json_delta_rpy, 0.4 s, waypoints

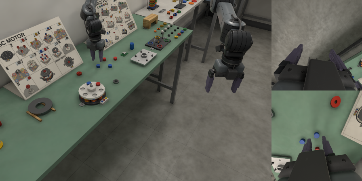R 115 -395 63, 0 0 -100, -22 -97 0, 38. L 570 169 228, 0 0 -100, 0 -100 0, 94. Base. Camera 1244 -185 788, -76 2 -65, 0 100 3

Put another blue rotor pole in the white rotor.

{"right": {"position": {"x": 1.1, "y": 2.0, "z": -39.8}, "rotation": {"roll": 0.0, "pitch": 0.0, "yaw": -0.1}}, "left": {"position": {"x": 0.3, "y": 0.1, "z": 0.2}}, "base": {"forward": -0.1, "left": -0.1, "turn_left": 0.0}}
